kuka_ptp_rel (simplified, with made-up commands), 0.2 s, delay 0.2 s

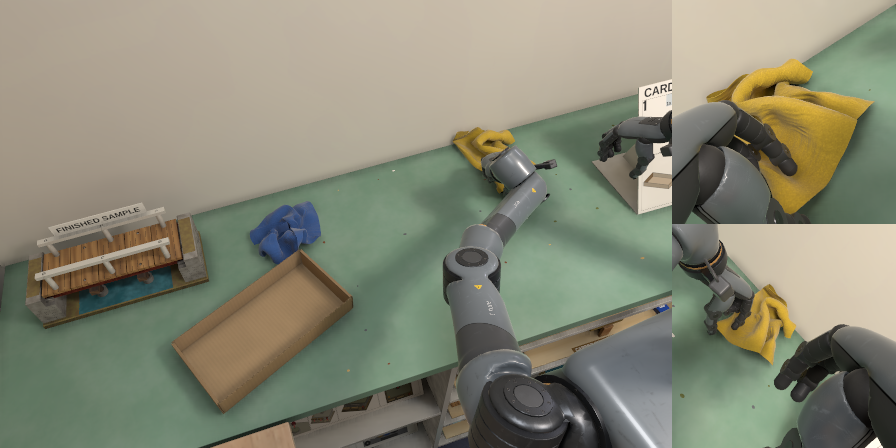R joints -4 73 14 130 68 -74 24, 500 -360 184, 0 0 -100, 99 17 0, 52, tips 17 12 123, 27 81 124, 6 81 125, -16 81 121. L joints 75 -4 -77 42 46 -45 67, 676 -219 18, -1 -21 -98, -98 21 -3, 20, tips 16 -20 124, 26 -70 125, 6 -44 75, -13 -40 67. Torso joints 655. Camera -50 464 1027, 60 -19 -77, -38 -92 -7

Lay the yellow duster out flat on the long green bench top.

R: GRIP(52.5)
L: PTP_REL {A1 -0.01, A2 0.02, A3 0.00, A4 0.05, A5 -0.04, A6 -0.02, A7 0.03}
L: GRIP(6.7)
L: SET_thumb({thumb_x 0.1, thumb_y -3.0, thumb_z 0.1})
L: SET_index({index_x -0.4, index_y 3.9, index_z 0.0})
